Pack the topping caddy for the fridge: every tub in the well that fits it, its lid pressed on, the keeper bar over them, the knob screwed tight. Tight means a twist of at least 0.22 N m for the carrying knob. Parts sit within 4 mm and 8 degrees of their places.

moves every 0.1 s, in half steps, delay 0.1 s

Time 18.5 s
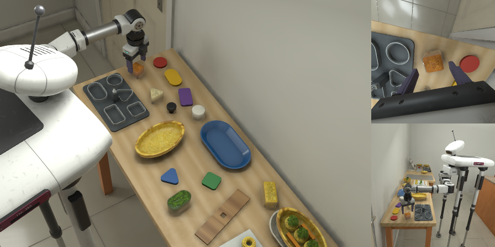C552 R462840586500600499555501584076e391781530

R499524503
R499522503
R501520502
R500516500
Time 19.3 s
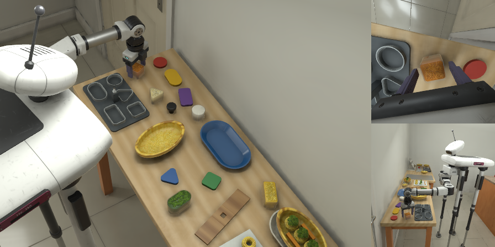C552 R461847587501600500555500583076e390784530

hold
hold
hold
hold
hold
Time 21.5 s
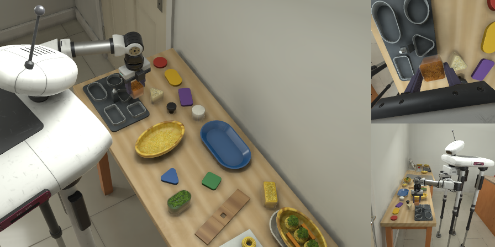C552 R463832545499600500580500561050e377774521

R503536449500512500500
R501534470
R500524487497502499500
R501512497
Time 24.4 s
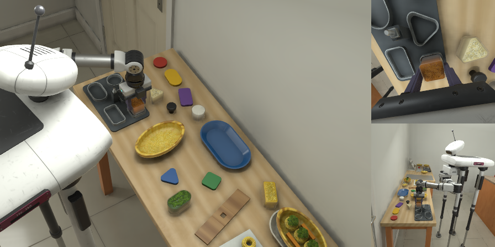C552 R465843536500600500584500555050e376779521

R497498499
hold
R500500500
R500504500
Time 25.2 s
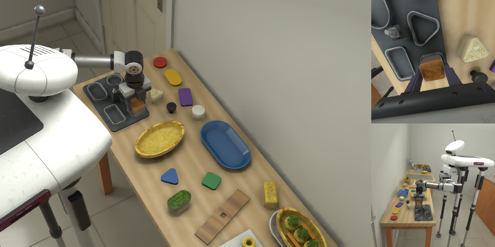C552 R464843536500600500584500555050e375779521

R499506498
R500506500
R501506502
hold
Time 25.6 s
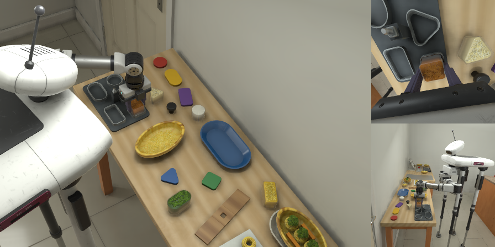C552 R464845535500600500584500555050e375780521

R500506500
R500500500
hold
hold
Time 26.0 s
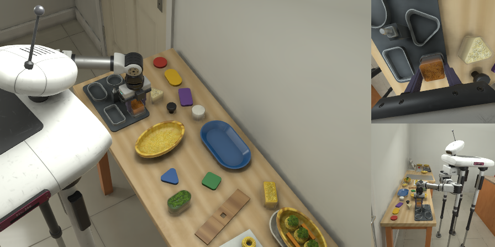C552 R464845535500600500584500555050e375780521

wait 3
R502500499500500500516
hold
R500500500
hold
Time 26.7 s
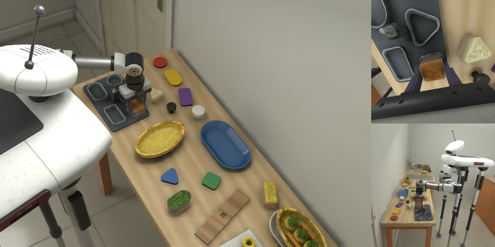C552 R464845535500600500584500555051e376780521

hold
hold
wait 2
R500492500
R500482500
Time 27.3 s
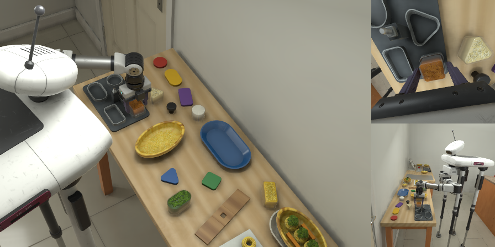C552 R464845535500600500584500555066e376780521

R500470500500498500500
R504460503500496500504
R513460513500486500500
R525468523500474500503
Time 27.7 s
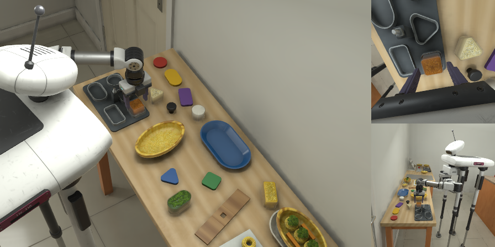C552 R465837536500600500582500557066e376777520

R531482531500468500500
R533494535500466500500
R535500534499466498500
R535500534500464500503
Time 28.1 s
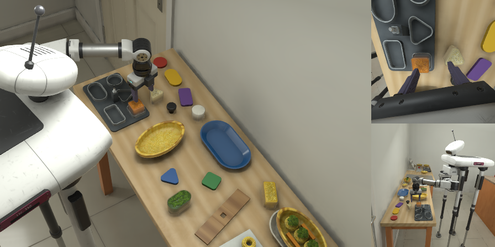C552 R472834543500600500566500575069e382773524

R533502535500464500500
R532506533502466499505
R528524529502472499500
R520542521500480500500
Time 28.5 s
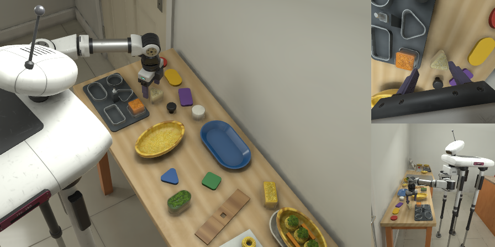C552 R479835550500600500544500590074e390773528

R513550512500490500500
R504546504
R500532500
R498520496
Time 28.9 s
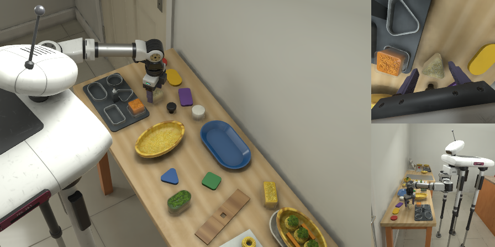C552 R481845552500600500538501593074e394777531

R499510498
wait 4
R500500500500500500466
hold
hold
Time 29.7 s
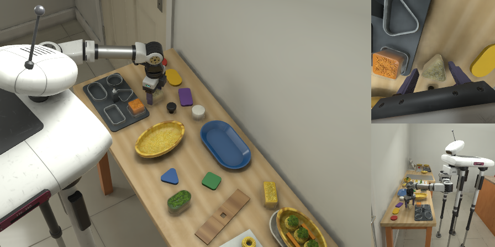C552 R481847552500600500538500593074e394778531

hold
hold
hold
hold
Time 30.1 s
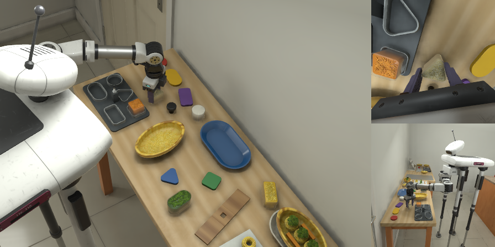C552 R481847552500600500538500593053e394778531

hold
R500494500
R500484500
R498468501
R494456501500498500500
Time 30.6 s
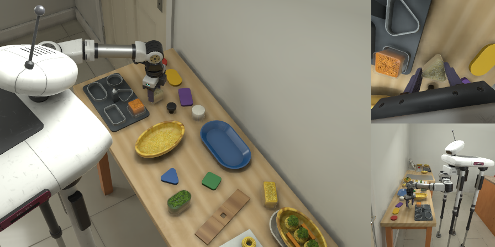C552 R481845552500600500538500593052e394777531

R481448503500492500500
R467448505500486500500
R448464504500478500500
R435482504500472500500
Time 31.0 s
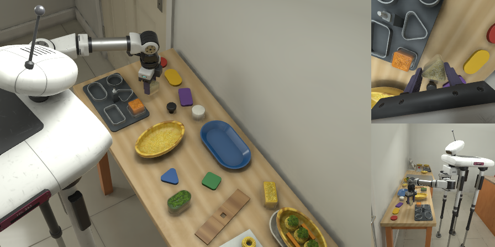C552 R476834553500600500531500595052e390772528

R428494505500470500500
R428498503500468500500
R431506501500468500500
R437514500498472501500
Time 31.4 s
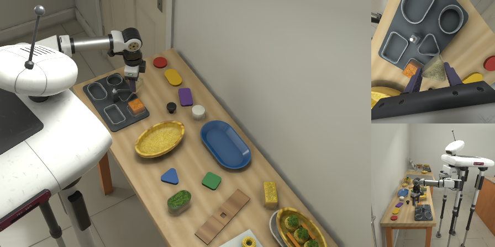C552 R460833553501600500507500600052e378770520

R454528498498480501500
R472536498501488502500
R484530499
R494520501
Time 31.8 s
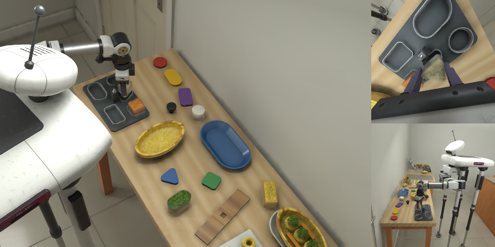C552 R451839553500600500494500600052e370772515

R498510501
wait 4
R499500498
R501500497
R501500497
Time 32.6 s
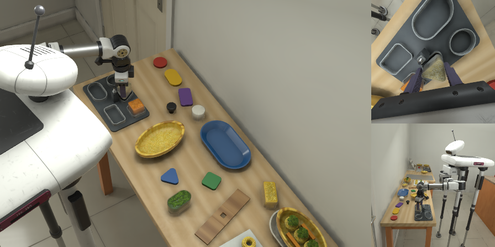C552 R451841553500600500494500600052e370773514

R501500497
R499500498
R499502498
R500504500
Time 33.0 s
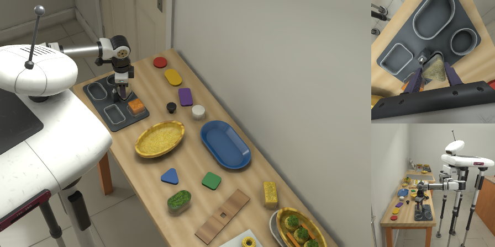C552 R451841553500600500494500600052e370773514

R500504500
R500504500
R500504500
R500506500
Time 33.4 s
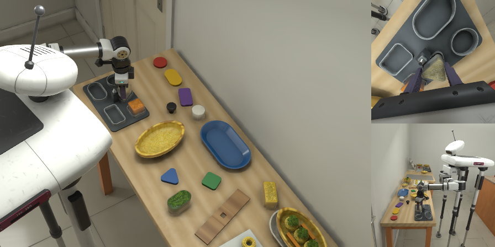C552 R451842553500600500494500600052e370773514

R500506500
R500506500
R500506500
R500506500
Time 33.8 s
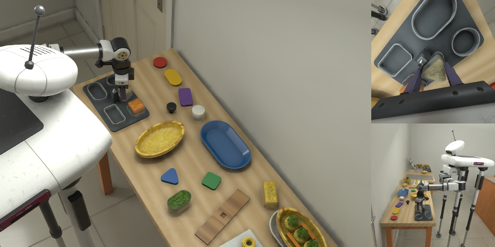C552 R451844553500600500494500600052e370774515

R500506500
hold
R500502500
R500502500
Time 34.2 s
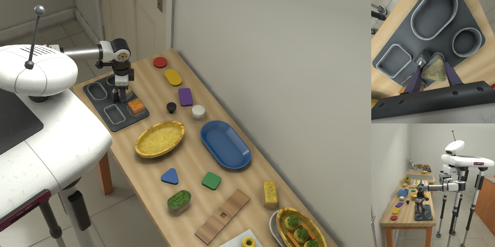C552 R451845553500600500494500600052e370774515

R500504500
hold
R500506500
hold
R500500500
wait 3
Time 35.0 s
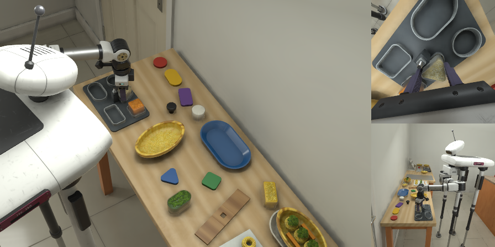C552 R451845553500600500494500600052e370774515

hold
hold
R500500500500500500514
R500500500500500500511
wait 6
R502490499
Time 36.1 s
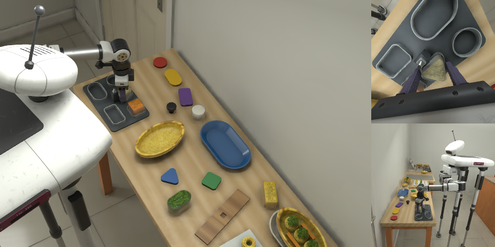C552 R451845553500600500494500600063e370774515

R502476499
R501454502
R508442503499502498505
R535448494499512498500
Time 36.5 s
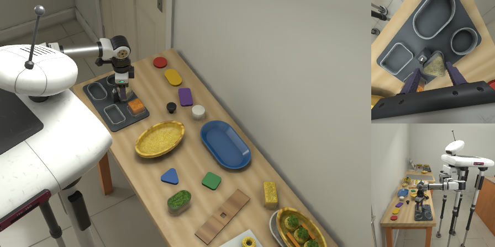C552 R451840553500600500494500600063e370772514

R562464485500520500504
R579484478498526501500
R584496476498528501500
R587502476500528500500
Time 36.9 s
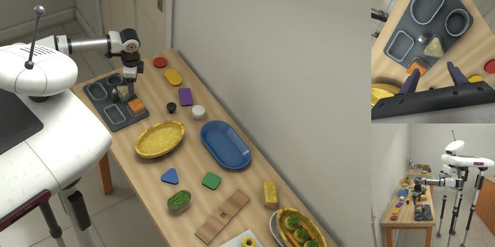C552 R463831550500600500508500600068e378768520

R588502478502528499504
R585500477500528500500
R583496474500528500505
R585498473499528498500
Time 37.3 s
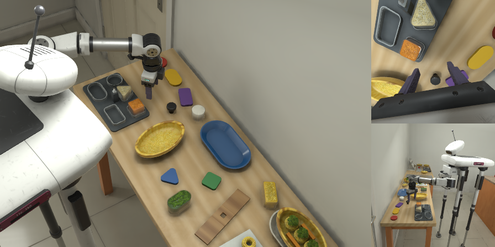C552 R482832545500600500529501596072e393768529

R587500472501528497500
R587502472502528499500
R588502474500528500504
R588502474500530500500
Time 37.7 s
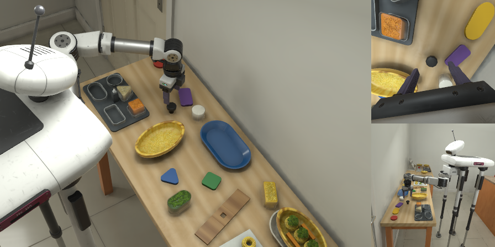C552 R501831539500600500548500587072e410769535

R586506475499528498500
R578520476499526498500
R567536482502522499500
R542552490502514499500
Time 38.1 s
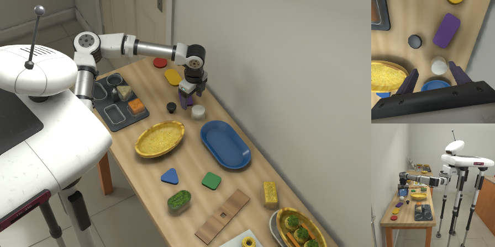C552 R519833533500600499566501575076e429772537

R517562498500506500504
R502550504
R499530503
R498514501
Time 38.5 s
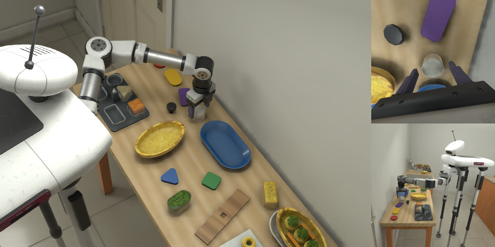C552 R525845532500600499571501571076e435777538

R499504498499498498497
hold
R500500500500500500500
hold
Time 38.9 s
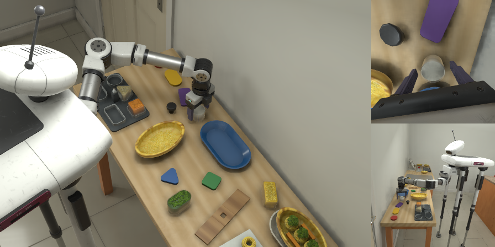C552 R524847532500600499570500571080e434778538

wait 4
R500500500500500500464
hold
hold
hold
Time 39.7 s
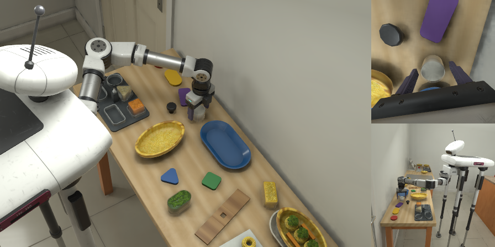C552 R524847533500600499570500571074e435778538

hold
hold
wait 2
R500492500
R502482499
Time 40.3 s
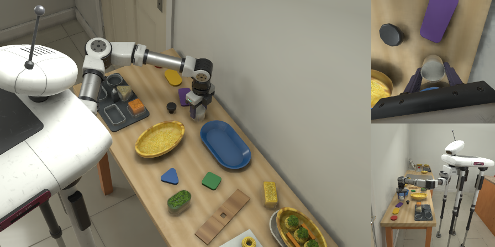C552 R524847533500600499570500571053e435778538

R500466500
R496452502
R485440510
R471436519
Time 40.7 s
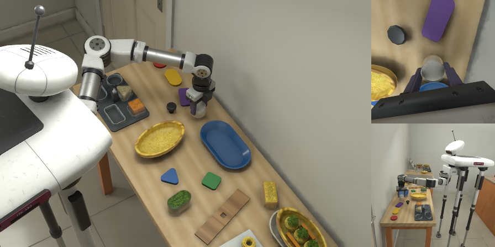C552 R524840533500600499570500571053e434775538

R450452534
R430472544500502500500
R421486549
R421492547
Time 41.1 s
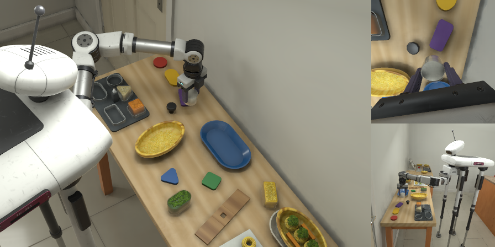C552 R514830539501600500571500571053e423770537

R421496544
R421500544
R423500548
R421498549
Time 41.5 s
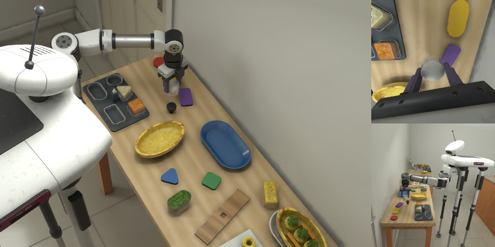C552 R497829549501600500571500570053e407771534

R419502543
R417506540
R416506538
R414504539
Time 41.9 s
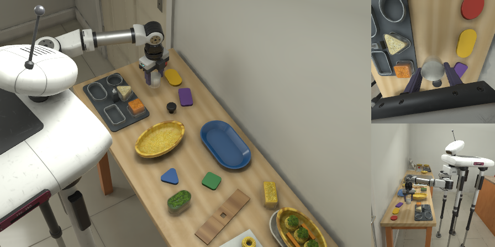C552 R479829559501600499571500570053e393772530

R416504538
R417504535
R414502530
R414504525
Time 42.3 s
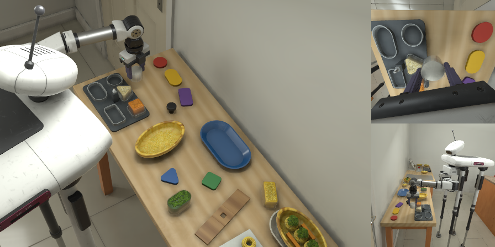C552 R460830567501600500571500570053e381774523

R421512522
R433522518
R457534513
R479542506
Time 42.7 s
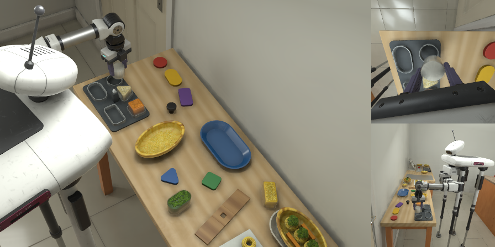C552 R443833572501600499571500570053e371776517

R492534502
R498522501
hold
hold
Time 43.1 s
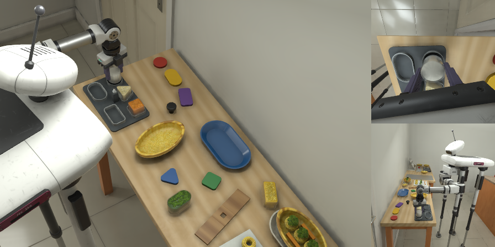C552 R440840573500600499571500571053e370780516

hold
hold
R500500500
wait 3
R498498501
R497500504
hold
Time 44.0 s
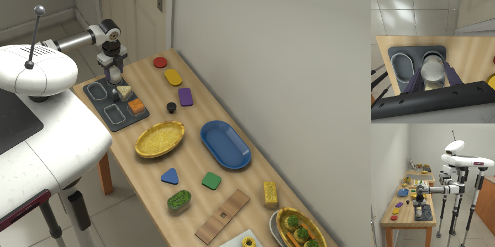C552 R440841573500600500571500570053e370780516

R501502502
R498502501
R498504501
hold
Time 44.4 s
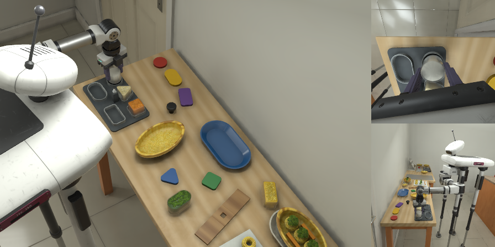C552 R440841573500600499571500570053e370780516

R500504500
R500506500
R500506500
R501504502
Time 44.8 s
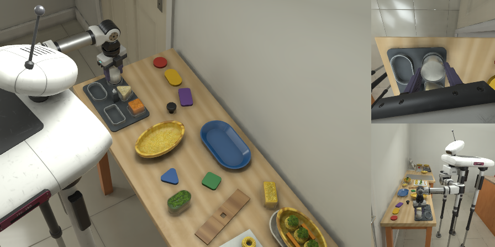C552 R440842573500600499571500571053e370781516

R501504502
R500506500
R500506500
R502504499
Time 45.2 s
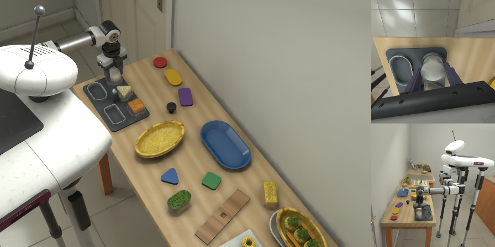C552 R440843574500600499571500570053e370781516

R503504501
R501504502
R498502501
R498504501
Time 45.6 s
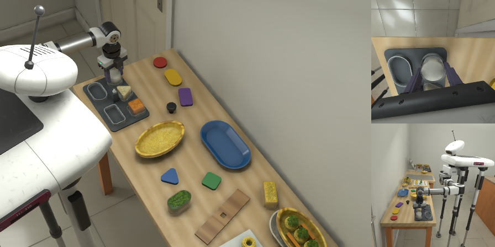C552 R440844574500600499571500570053e370782517

R498504501
R498504501
R498506501
R497506499
R497508499
R500500500
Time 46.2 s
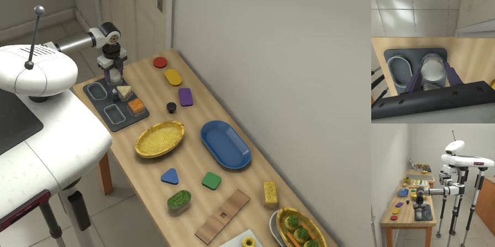C552 R440845574501600500571500570053e370782516

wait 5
R497500499500500500514
R497500499500500500513
hold
hold
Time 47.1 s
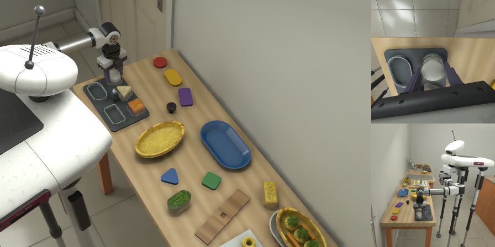C552 R440845573500600500571500570053e370782516

hold
hold
hold
hold
R500490500
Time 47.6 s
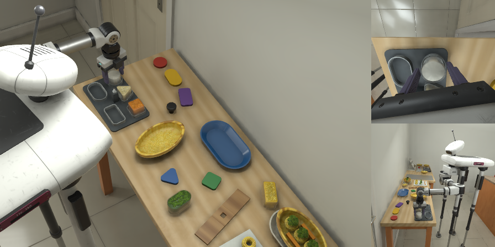C552 R439845573500600499571500571066e370782516

R502474499
R501454497
R504440494503500501505
R519434475501508502500
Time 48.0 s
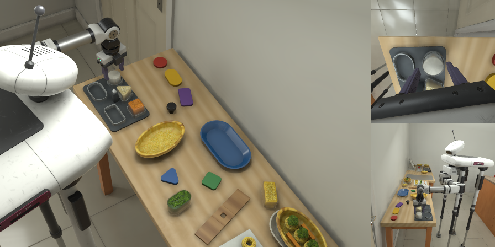C552 R440838573500600500571500571066e370779516

R538438452500516500504
R553458431500524500500
R558480419500528500500
R562494415500530500500
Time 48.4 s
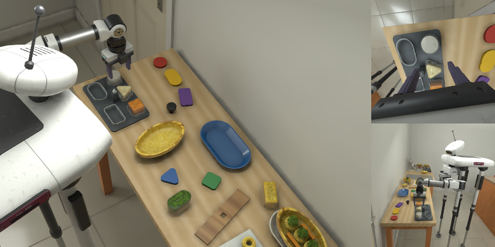C552 R449826561500600501580500560070e371772515

R567498415498530501504
R568498417498530501500
R569498418499530498506
R567498419499530498500
